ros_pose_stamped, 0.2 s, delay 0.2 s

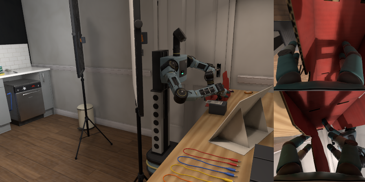R 446 35 904, -3 91 -41, -98 6 20, 43, tips 18 -30 131, 19 30 131, -19 30 131, -19 -30 131. L 351 133 822, 18 -1 -98, 98 -3 18, 112, tips 19 66 131, 19 -66 131, -19 -66 131, -19 66 131. Base. Camera 742 -1769 1392, -52 82 -25, 85 53 -4
right_pose: {position: {x: 0.4464, y: 0.0345, z: 0.9042}, orientation: {x: -0.535, y: 0.649, z: 0.429, w: 0.330}}
right_gripper: {position: 0.0434}
right_thumb: {thumb_x: 0.0184, thumb_y: -0.0297, thumb_z: 0.1310}
right_index: {index_x: 0.0186, index_y: 0.0299, index_z: 0.1308}
right_middle: {middle_x: -0.0186, middle_y: 0.0299, middle_z: 0.1308}
right_ring: {ring_x: -0.0186, ring_y: -0.0300, ring_z: 0.1311}
left_pose: {position: {x: 0.3506, y: 0.1335, z: 0.8220}, orientation: {x: 0.713, y: 0.695, z: 0.061, w: 0.067}}
left_gripper: {position: 0.1117}
left_thumb: {thumb_x: 0.0187, thumb_y: 0.0656, thumb_z: 0.1306}
left_index: {index_x: 0.0186, index_y: -0.0659, index_z: 0.1312}
left_middle: {middle_x: -0.0186, middle_y: -0.0658, middle_z: 0.1307}
left_ring: {ring_x: -0.0186, ring_y: 0.0660, ring_z: 0.1313}
base: {forward: 0.0000, left: 0.0000, turn_left: 0.000}

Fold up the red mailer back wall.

right_pose: {position: {x: 0.4203, y: 0.0300, z: 0.8896}, orientation: {x: -0.619, y: 0.572, z: 0.377, w: 0.384}}
right_gripper: {position: 0.0401}
right_thumb: {thumb_x: 0.0187, thumb_y: -0.0261, thumb_z: 0.1303}
right_index: {index_x: 0.0186, index_y: 0.0302, index_z: 0.1309}
right_middle: {middle_x: -0.0186, middle_y: 0.0302, middle_z: 0.1308}
right_ring: {ring_x: -0.0186, ring_y: -0.0304, ring_z: 0.1314}
left_pose: {position: {x: 0.3501, y: 0.1341, z: 0.8146}, orientation: {x: 0.715, y: 0.696, z: 0.047, w: 0.050}}
left_thumb: {thumb_x: 0.0186, thumb_y: 0.0622, thumb_z: 0.1323}
left_index: {index_x: 0.0186, index_y: -0.0658, index_z: 0.1307}
left_middle: {middle_x: -0.0186, middle_y: -0.0657, middle_z: 0.1307}
left_ring: {ring_x: -0.0186, ring_y: 0.0595, ring_z: 0.1338}
base: {forward: -0.0002, left: -0.0002, turn_left: 0.000}
